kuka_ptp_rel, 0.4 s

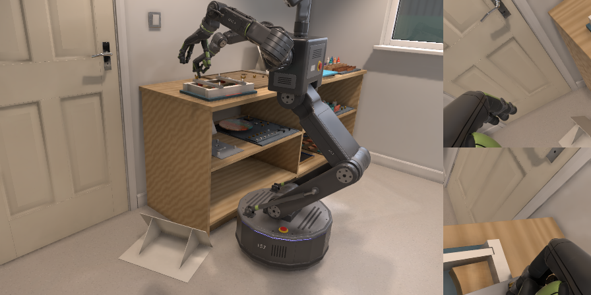R joints 105 15 -107 84 80 -51 47, 565 35 913, 0 0 -100, 87 49 0, 0, tips 21 44 80, 17 48 124, 6 44 75, -10 40 66, -22 38 60. L joints 67 121 -38 125 110 -72 15, 283 432 1057, 0 0 -100, -100 0 0, 96, tips 15 12 123, 21 -106 124, 4 -106 125, -13 -107 122, -28 -104 102. Torso joints 323. Base. Camera -587 1579 1254, 50 -78 -37, -83 -55 3

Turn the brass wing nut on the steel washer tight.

R: PTP_REL {A1 -1.63, A2 -3.89, A3 0.24, A4 -8.44, A5 3.10, A6 0.85, A7 -5.42}
R: SET_index({index_x 0.1, index_y 1.2, index_z 0.4})
L: PTP_REL {A1 0.02, A2 0.05, A3 -0.24, A4 0.30, A5 -0.19, A6 0.26, A7 0.17}
SET_torso({t1 1.8})
